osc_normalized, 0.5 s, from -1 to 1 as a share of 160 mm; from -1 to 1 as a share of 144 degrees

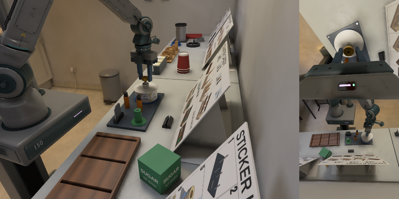R 376 372 877, -1 1 -100, 97 -23 -1, 40. Camera 745 -404 1235, -37 80 -48, 92 38 -6

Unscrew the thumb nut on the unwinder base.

[0.000, -0.003, -0.003, 0.000, 0.000, 0.002, 1.00]
